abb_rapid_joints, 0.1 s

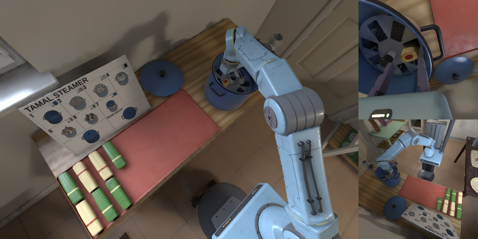R joints 14 52 -20 63 -12 90 -49, 634 -248 1031, -13 4 -99, 17 99 1, 51. Torso joints 580. Base. Camera 457 237 1655, 23 -30 -93, -65 -76 8
MoveAbsJ [13.6,52.4,-20.4,62.7,-11.6,89.7,-49.3], vmax, fine, tool0;
g_MoveTo 51.5;
Set_torso [579.5];
Set_base [0.0,0.0,0.0];

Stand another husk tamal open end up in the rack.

MoveAbsJ [13.6,51.9,-20.4,62.1,-12.3,91.2,-49.7], vmax, fine, tool0;
Set_base [-0.2,0.0,0.0];
